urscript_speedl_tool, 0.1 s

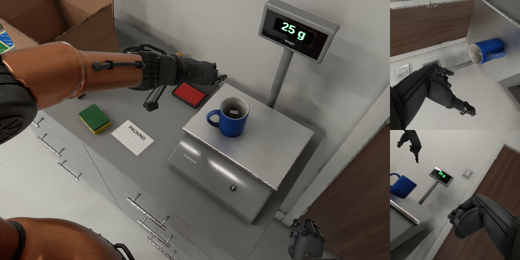R 228 671 200, 10 58 81, 33 -79 52, 0, tips 18 37 68, 15 40 105, 5 36 63, -8 33 56. L 28 550 529, 14 64 75, -98 0 18, 60, tips 13 10 103, 12 -89 104, 6 -36 62, -8 -34 56. Camera 1705, 1 83 55, 100 -1 0

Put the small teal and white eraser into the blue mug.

speedl(in_tool([0.000, 0.000, 0.000, 0.00, 0.00, 0.00]), a=5) # right
rq_move(255) # right
set_thumb([0.000, 0.000, 0.000]) # right
set_index([0.000, 0.000, 0.000]) # right
set_middle([0.000, 0.000, 0.000]) # right
set_ring([0.000, 0.000, 0.000]) # right
speedl(in_tool([-0.012, 0.124, -0.018, 0.00, 0.00, 0.00]), a=5) # left
rq_move(65) # left
set_thumb([0.000, 0.000, 0.000]) # left
set_index([0.000, 0.000, 0.000]) # left
set_middle([0.000, 0.000, 0.000]) # left
set_ring([0.000, 0.000, 0.000]) # left
